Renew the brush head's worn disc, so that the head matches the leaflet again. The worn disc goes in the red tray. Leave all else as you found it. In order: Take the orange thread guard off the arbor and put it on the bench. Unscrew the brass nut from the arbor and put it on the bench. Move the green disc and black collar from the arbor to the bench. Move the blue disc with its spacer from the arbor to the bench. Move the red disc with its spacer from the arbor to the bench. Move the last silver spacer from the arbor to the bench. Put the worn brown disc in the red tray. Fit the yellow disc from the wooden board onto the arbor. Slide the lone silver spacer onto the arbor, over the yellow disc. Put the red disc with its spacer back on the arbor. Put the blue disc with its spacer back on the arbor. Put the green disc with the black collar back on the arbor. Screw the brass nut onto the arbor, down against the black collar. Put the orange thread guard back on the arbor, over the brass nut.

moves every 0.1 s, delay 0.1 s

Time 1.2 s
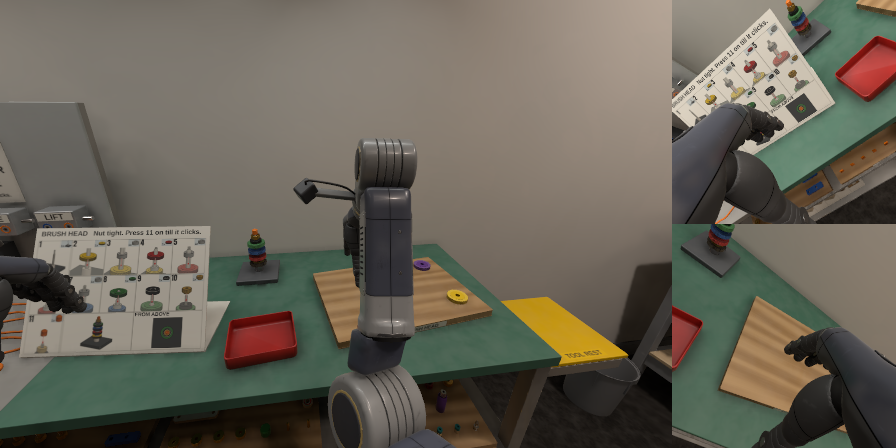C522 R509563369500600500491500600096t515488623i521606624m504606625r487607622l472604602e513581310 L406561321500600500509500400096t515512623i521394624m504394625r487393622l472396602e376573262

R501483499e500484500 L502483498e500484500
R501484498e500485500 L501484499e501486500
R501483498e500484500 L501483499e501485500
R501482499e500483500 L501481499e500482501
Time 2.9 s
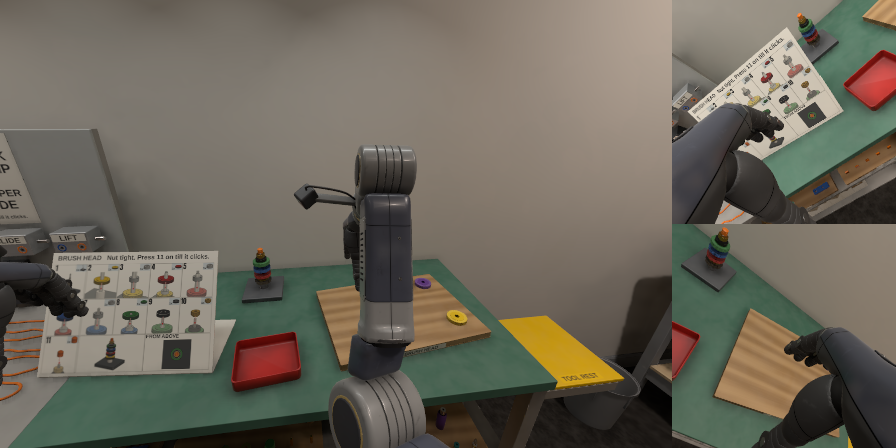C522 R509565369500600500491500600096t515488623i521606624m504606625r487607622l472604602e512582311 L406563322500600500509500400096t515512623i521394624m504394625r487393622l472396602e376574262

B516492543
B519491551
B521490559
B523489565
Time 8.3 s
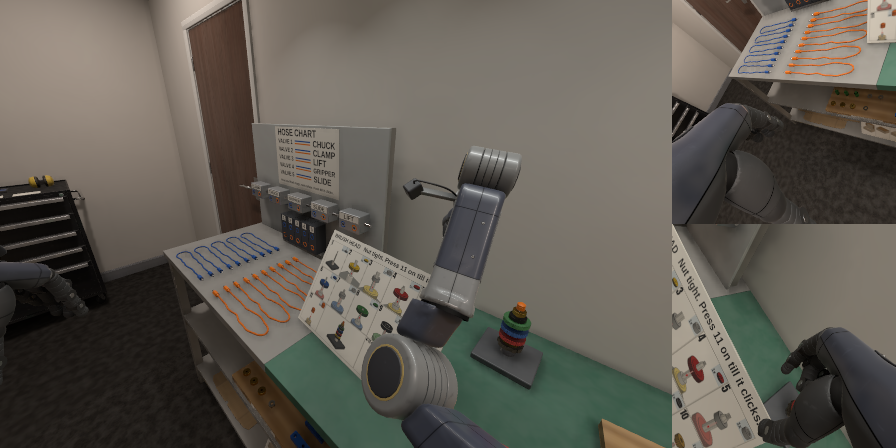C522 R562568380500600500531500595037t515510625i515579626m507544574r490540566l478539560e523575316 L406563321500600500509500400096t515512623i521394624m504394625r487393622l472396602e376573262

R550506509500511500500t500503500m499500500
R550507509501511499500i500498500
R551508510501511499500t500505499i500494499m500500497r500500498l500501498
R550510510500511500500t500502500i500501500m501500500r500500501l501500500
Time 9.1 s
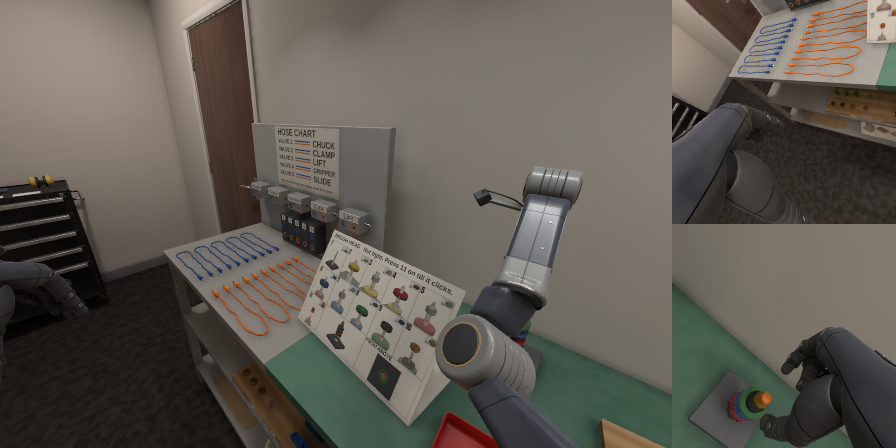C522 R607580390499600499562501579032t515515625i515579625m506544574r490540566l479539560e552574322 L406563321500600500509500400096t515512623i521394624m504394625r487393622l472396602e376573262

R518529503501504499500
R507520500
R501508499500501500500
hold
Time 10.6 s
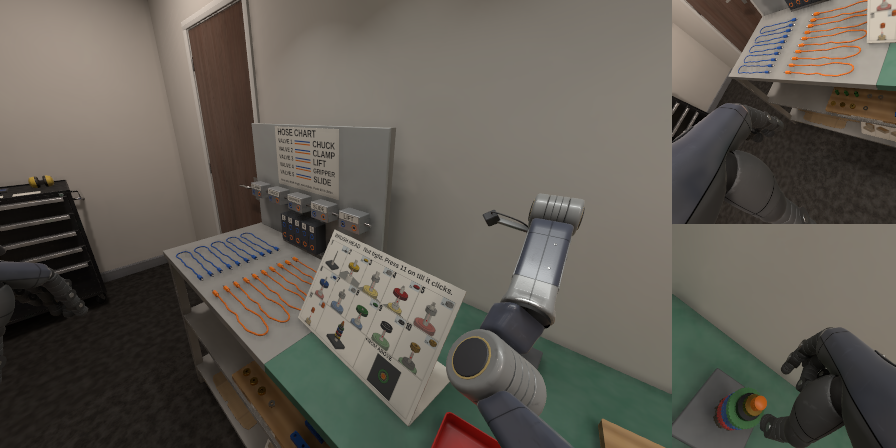C522 R612589391500600500565500576032t515514624i515579625m506544574r490540566l478539560e554581321 L406563321500600500509500400096t515512623i521394624m504394625r487393622l472396602e376573262

R502523496t500506499i500494499m500500499r500500499l501500499
R501525498t500502500i500497500m501500500r500499500l501500500
R500521499t500503500i500495500m501500500r500499500
R500513499i500496500m500500501r500500501
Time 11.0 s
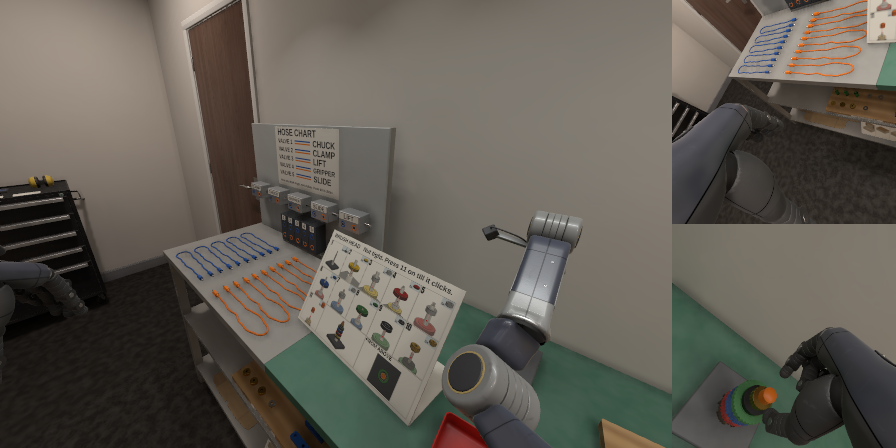C522 R613598390500600500565500576023t515521624i515573625m506544574r490540566l479539559e553586320 L406563321500600500509500400096t515512623i521394624m504394625r487393622l472396602e376573262

R500506499t500504500m499500500
R501502499t500505499i500495499r500501499
Rt500512497i501488497m500500497r500500497l500500498
Rt500502500i500498500m501500500r500500499l499500500
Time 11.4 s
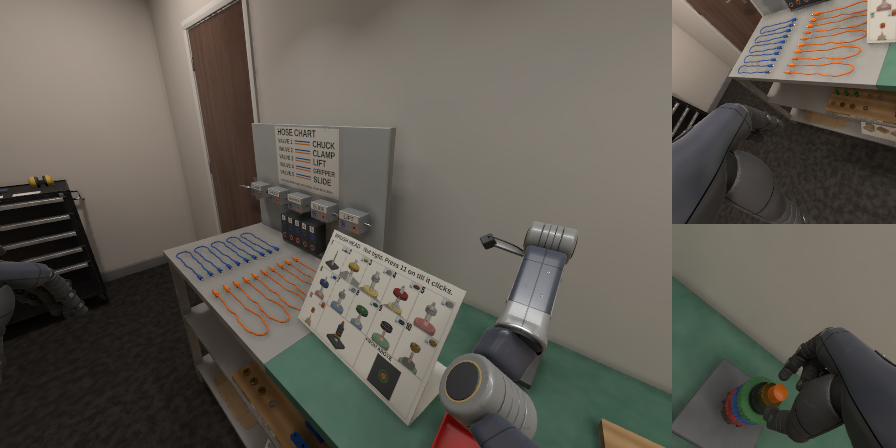C522 R613602390500600500565500576017t515524624i515569625m506543574r490540566l479539560e552589319 L406563321500600500509500400096t515512623i521394624m504394625r487393622l472396602e376573262

Rt500506499i500495499m500500498r500500498l500500498
Rt499494502i499501502m500500502r500500501l500500501
Rt500495501
Ri500499501
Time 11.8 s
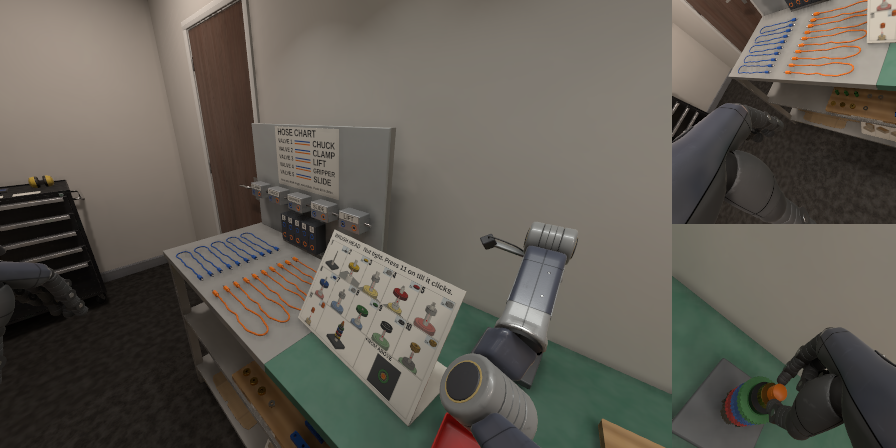C522 R613602390500600500565500576010t515528624i515563625m506543573r490540565l479539559e552589319 L406563321500600500509500400096t515512623i521394624m504394625r487393622l472396602e376573262

Ri500495500
Rt500509498i501494498m500500499
Rt501517496i502488495m500500497r500500497l500500497
Rt502522494i503482493l501500497
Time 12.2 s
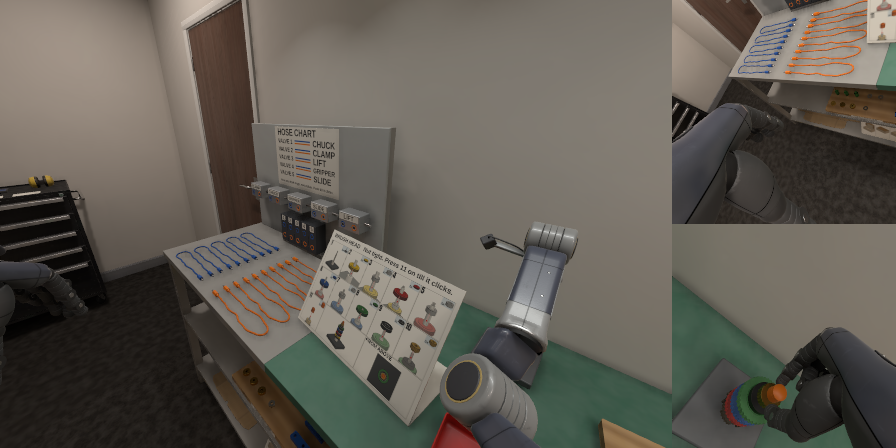C522 R613602390500600500565500576007t515529623i516560625m507543574r490540565l479539559e552589319 L406563321500600500509500400096t515512623i521394624m504394625r487393622l472396602e376573262

Rt502517495i503484494m500500497r500500497
Rm500500497r500500497l501501498
R500499498i503484494m500500497l501500498
Rm500500497r500500497l500500498
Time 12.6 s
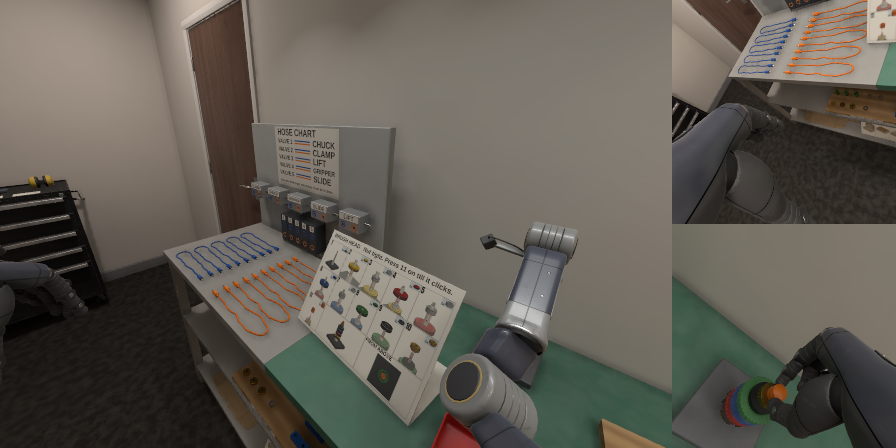C522 R613603390500600500565500576004t515532623i516559625m507544570r491540561l479540556e552589319 L406563321500600500509500400096t515512623i521394624m504394625r487393622l472396602e376573262

Ri502483493m500500497r500500497l500500498
hold
Rm500500497r499501498l500501498
hold
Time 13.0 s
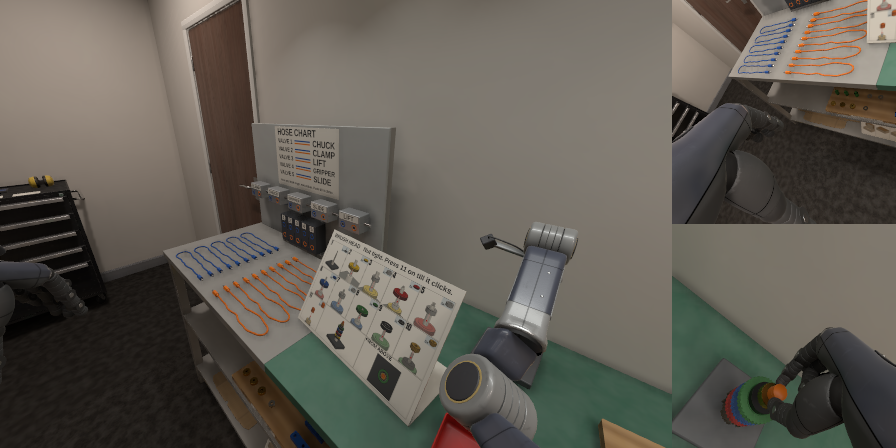C522 R613603390500600500565500576004t515532623i516559625m507544567r491540558l479540553e552589319 L406563321500600500509500400096t515512623i521394624m504394625r487393622l472396602e376573262

R500495498
R500491498m500501498r500501499l500501499
R500487498
R500484498
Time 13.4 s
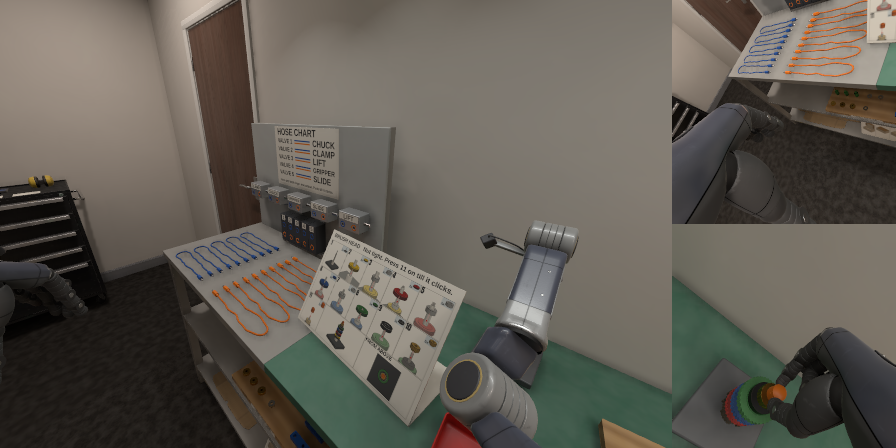C522 R613601389500600500565500576005t515532623i516559624m507544564r490541557l478541552e552587319 L406563321500600500509500400096t515512623i521394624m504394625r487393622l472396602e376573261

R500492498i503484494r500501499
hold
hold
R500500500
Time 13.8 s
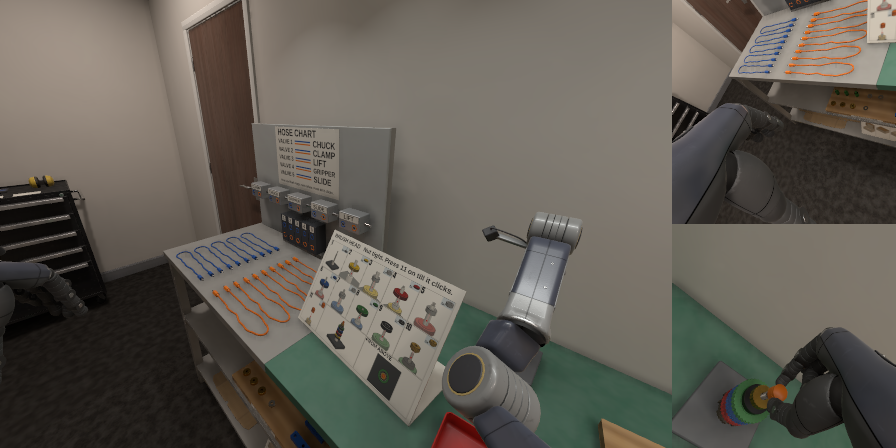C522 R613598389500600500565500576005t515532623i516559624m507545563r490542556l478542551e553586320 L406563321500600500509500400096t515512623i521394624m504394625r487393622l472396602e376573262

R500498499
R503492495501498500500t502514496i502485495r500501500l500500499
R508487490500495500500i502486495
R517491481500490500500t502513496
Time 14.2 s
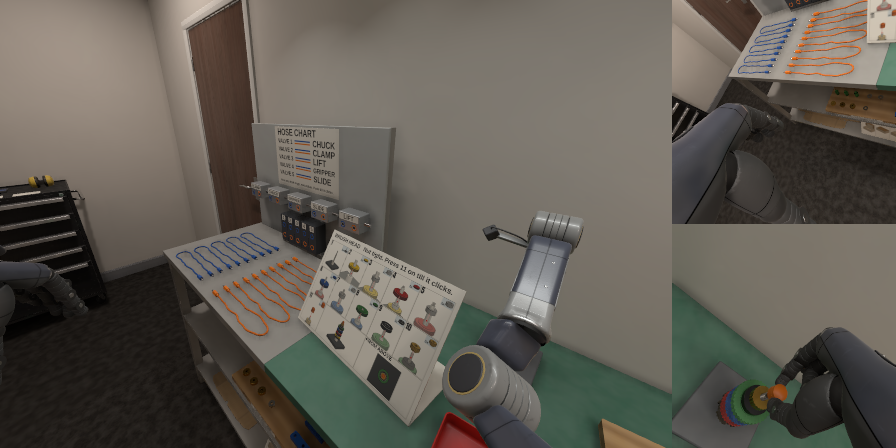C522 R614595388500600500564500577005t516532623i516559625m507545563r490543556l478542551e554585320 L406563321500600500509500400096t515512623i521394624m504394625r487393622l472396602e376573262

R525499473500486500500t501513496i502487495e512500499
R527511471500485500500
R526521472500486500500
R521533477500489500500t501512496
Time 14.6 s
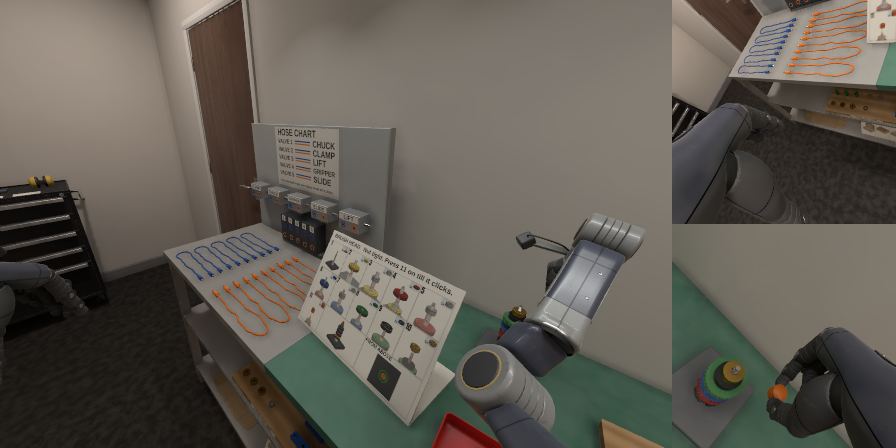C522 R624598378500600500547500589005t516532624i516559625m507545563r490543556l478541551e560588319 L406563321500600500509500400096t515512623i521394624m504394625r487393622l472396602e376574262

R514541484500492501500i502488495
R509546490500495500500
R505547493500497500500i502488496
R503548496e494523490
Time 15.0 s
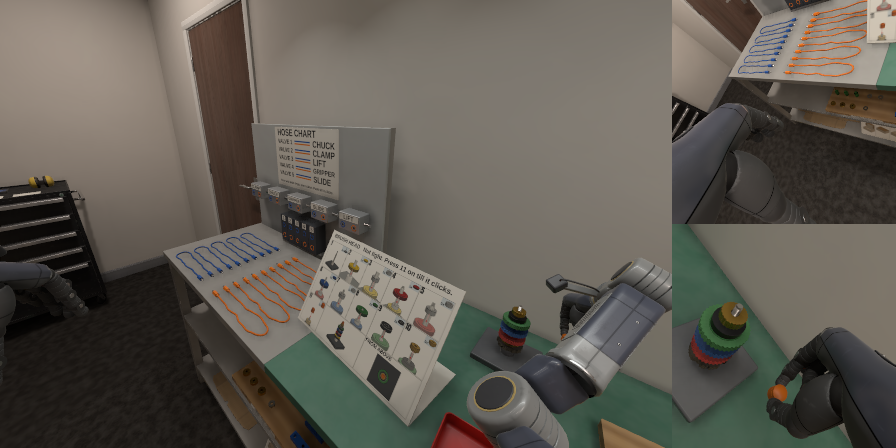C522 R629616372500600500536500593005t516531623i516559624m507545563r490543556l478541551e561599314 L406563321500600500509500400096t515512623i521394624m504394625r487393622l472396602e376574262

R502547498e493521490
R500542499e495519490
R499535499e496516491
R499524499e497510494
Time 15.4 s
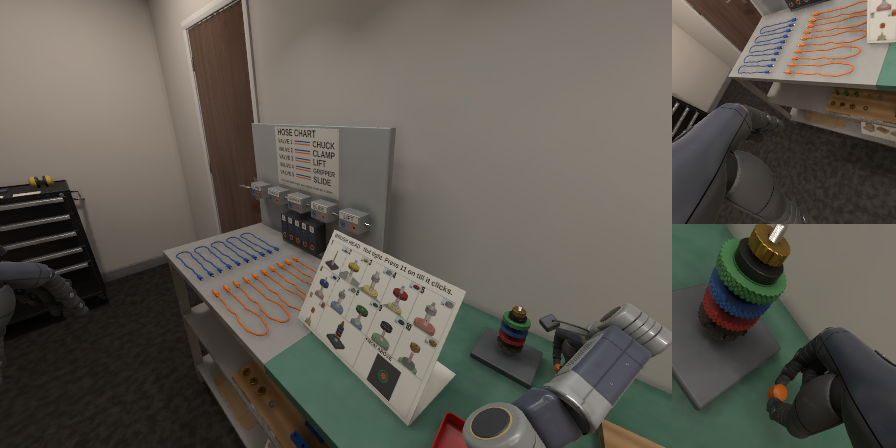C522 R630636371499600500536500593005t516532623i516559625m507545563r490543556l478541551e559607310 L406563321500600500509500400096t515512623i521394624m504394625r487393622l472396602e376573262

R500514499t501509498i501491497
R500506499t500503499i500497499
Rt500499500i500501500
R500499499t500498500i500502500
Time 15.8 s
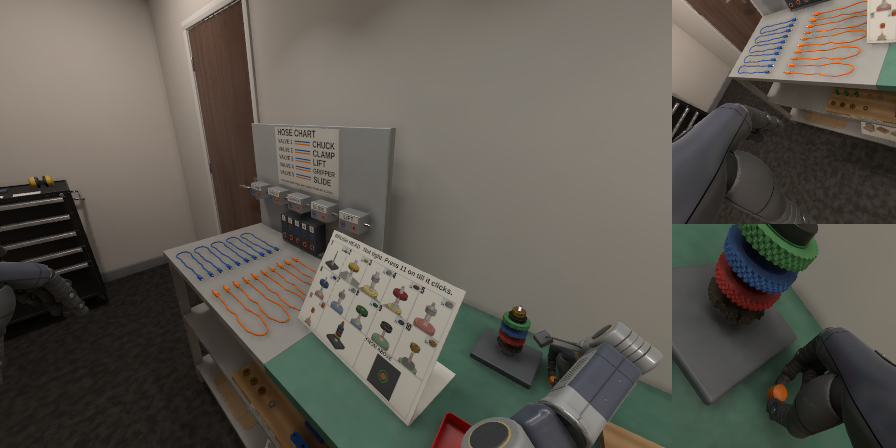C522 R630642371500600500536500593006t516531624i516559625m507545563r490543556l478541551e559609309 L406563321500600500509500400096t515512623i521394624m504394625r487393622l472396602e376574262

Rt500497500i500503500
Rt500496500i500504500
Rt500493500i500509500m500500502r500499502l500499503
Rm500499507r500498506
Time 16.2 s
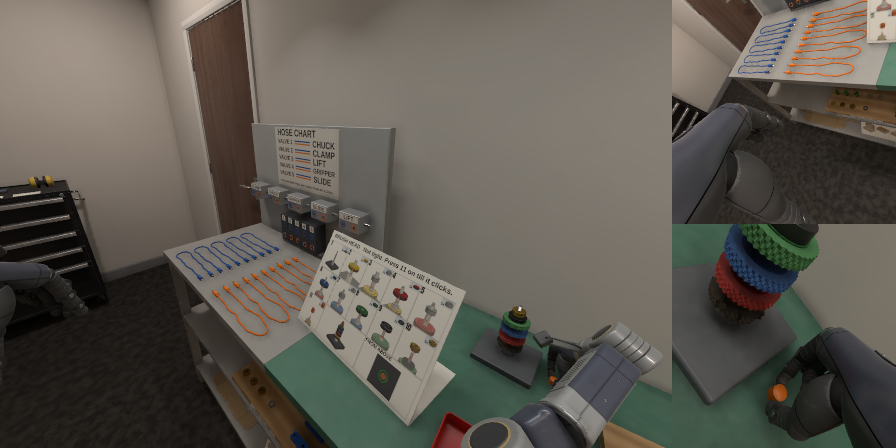C522 R630642371500600500536500593012t515527624i516564625m507545563r490543556l478541551e559609309 L406563321500600500509500400096t515512623i521394624m504394625r487393622l472396602e376574262

Rt500496501i499506501m499499509r500499504l501498506
Rm499499507l501499503
Rm500500504r500500502
Rm500500502l500500502
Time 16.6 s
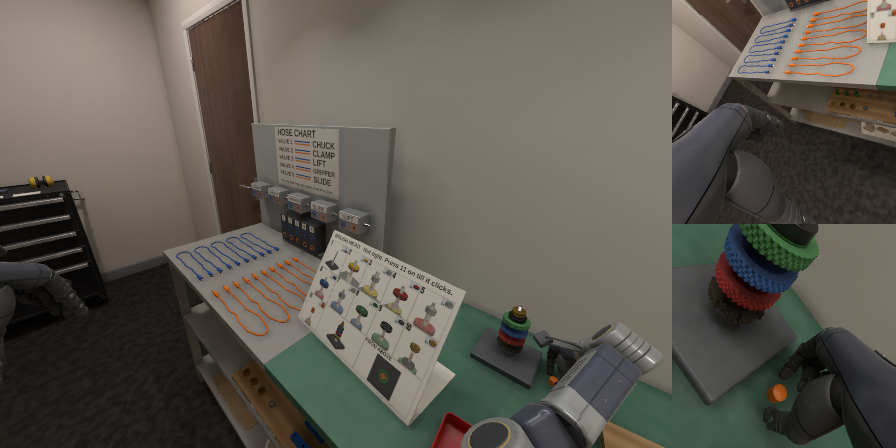C522 R630642371500600500536500593021t515522625i515572626m506543573r490541561l479539556e559609309 L406563321500600500509500400096t515512623i521394624m504394625r487393622l472396602e376574262

hold
Rm500500501r500500502
Rl500500502
R500498499r500500502
R499487500l501500501
R498473502500502500500r500499501l501500501
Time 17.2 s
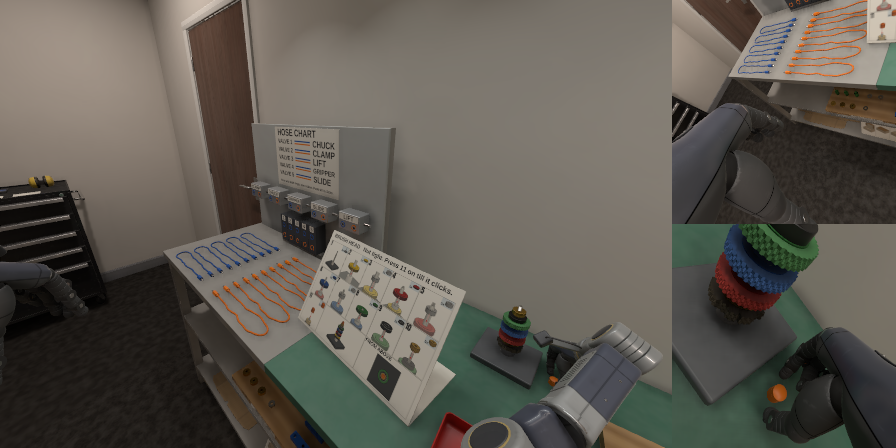C522 R630641371500600500536500593021t515522625i515572626m506543574r490541565l478539559e559608310 L406563321500600500509500400096t515512623i521394624m504394625r487393622l472396602e376573262

R494460506500507500500r500499501
R489453511500512500500t500497500i500503500
R484453515500515500500t500493500i500507500
R482456517500517500500t500493500e485477512
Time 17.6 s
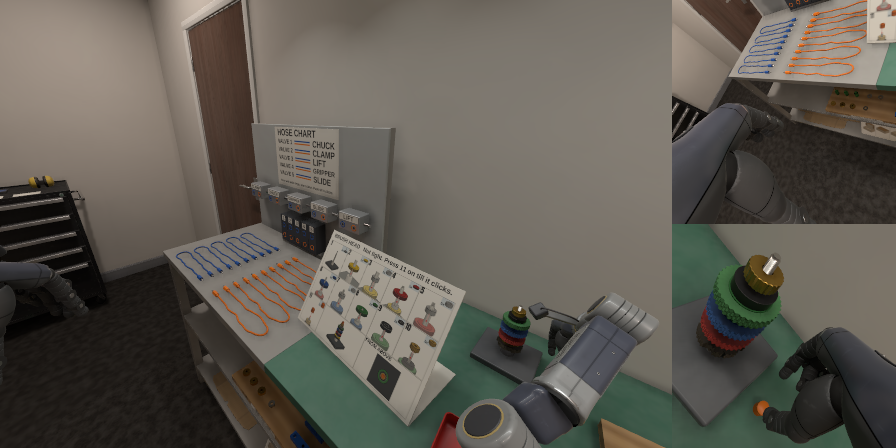C522 R627626374500600500545500589021t515521625i515573626m506543574r490540566l479539560e557603313 L406563321500600500509500400096t515512623i521394624m504394625r487393622l472396602e376574262

R482460519500518500500
R482464519500518500500
R483468518500519500500
R484471517500518500500
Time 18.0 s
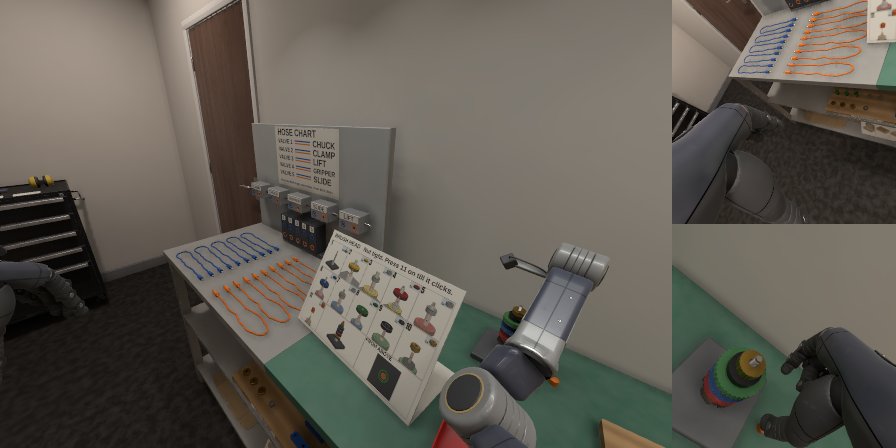C522 R618606384500600500570500571031t515515625i515579626m506543574r490540566l479539560e551590318 L406563321500600500509500400096t515512623i521394624m504394625r487393622l472396602e376573262

R486477514500514500500
R490483510500511500500
R495491505500506500500
R499497501
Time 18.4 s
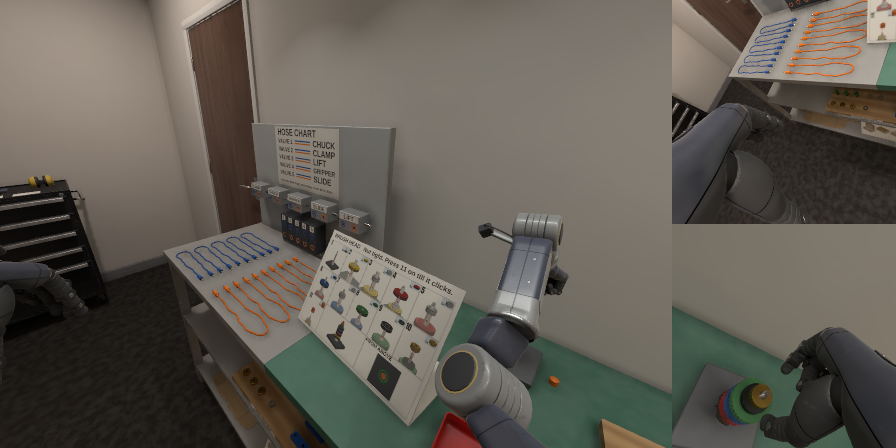C522 R613597390500600500583500555031t515515625i515579626m506543574r490540566l479539560e550584320 L406563321500600500509500400096t515512623i521394624m504394625r487393622l472396602e376573262

hold
hold
R501512498t500505499i500495499
R501523498t501518497i502483497m500500498r500500499l500500498
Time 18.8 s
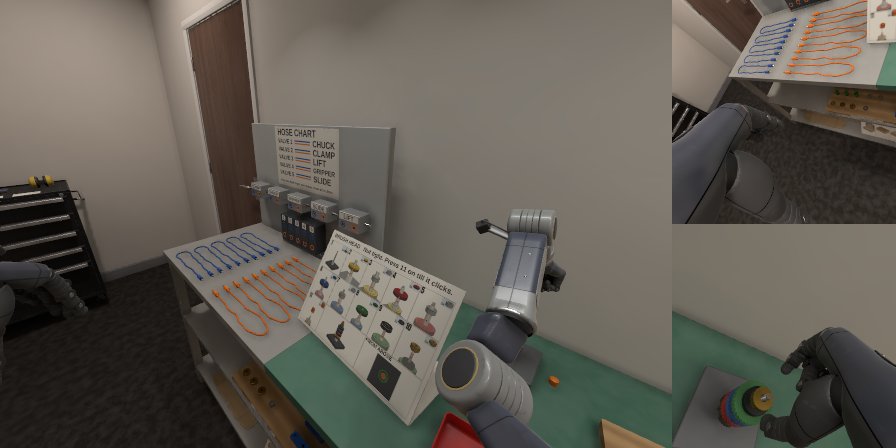C522 R613599390500600500583500555030t515515624i515578626m506543574r490540566l479539560e550585320 L406563321500600500509500400096t515512623i521394624m504394625r487393622l472396602e376573262

R501523498t500505499i500495499m500501500r499500500l500500499
R501518499t501517497i502485497m500500498r500500498l500500498
R501509499t499494501i499506501m500500501r500500501l500500501
R500502498
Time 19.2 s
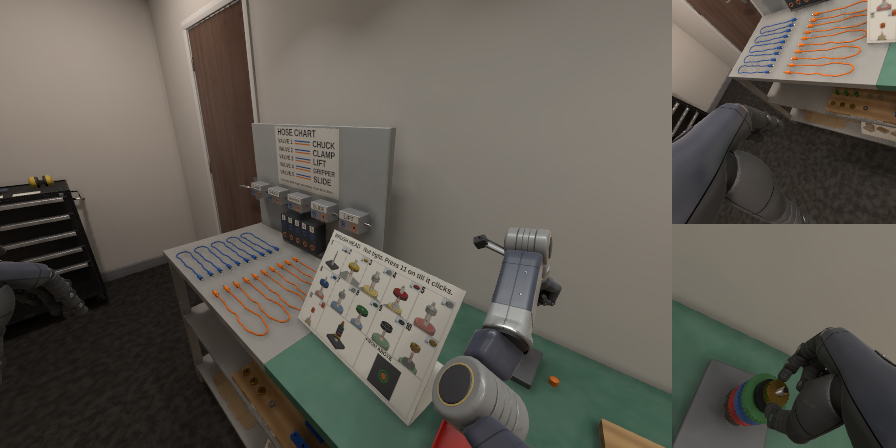C522 R613607390500600500583500555013t516526623i516566624m506543573r490540565l479539558e550590319 L406563321500600500509500400096t515512623i521394624m504394625r487393622l472396602e376573262

Rt499492502i498509502m500500502
Rt501512498i501488498m500500499r500500499l500500499
Rt503529492i504471491m500500497r500500497l500500497
Rt500507500i500495500m500500501r500500501l501500500
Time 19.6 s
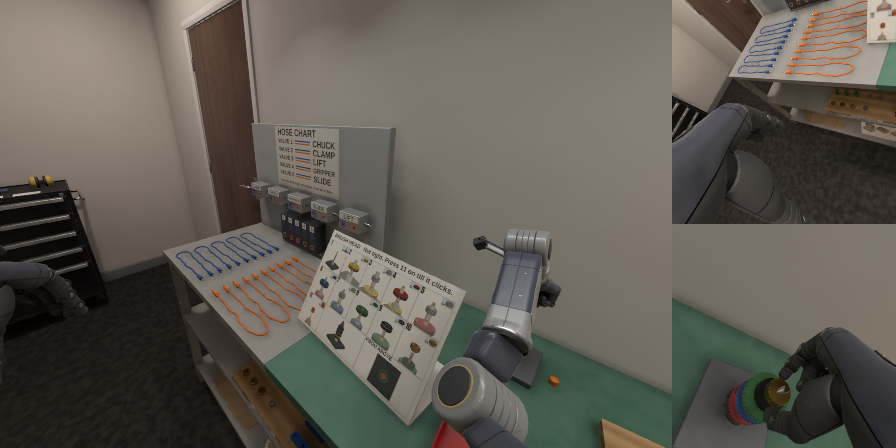C522 R613607389500600500583500555011t515528623i516565624m506543572r490540565l478539558e549590318 L406563321500600500509500400096t515512623i521394624m504394625r487393622l472396602e376573262

Rt500505499i500496499m500500501r500500501
Rt502520494i502481494m500500499r500501499l500500499
Rt503533486i505468485m500500497r500500497l500500497
Rt504535485i506466484m500500497r500500497
Rt504536484i506465483m500500497r500500497l501501498
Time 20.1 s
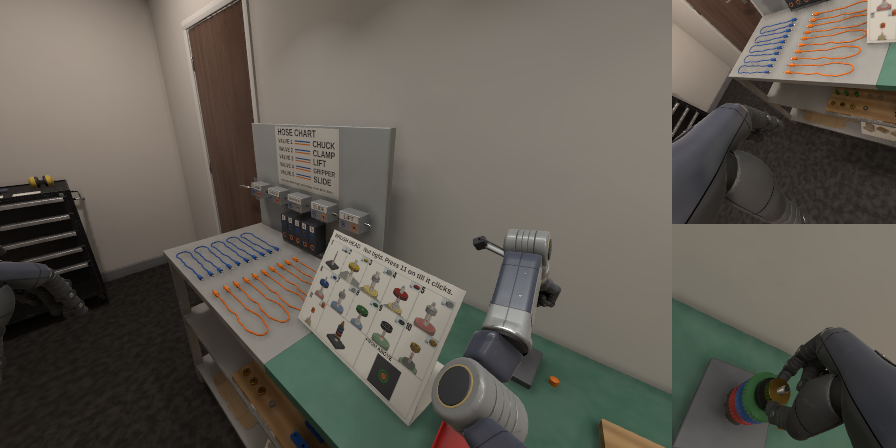C522 R613607389500600500583500555010t515529624i516565624m507543571r490540563l479539557e549590318 L406563321500600500509500400096t515512623i521394624m504394625r487393622l472396602e376573262

Rm500500497r500500497l501501498
Rm500500497r500500497l500501498
Ri506466484m500500497r500500497l500500498
R501500499500488500500
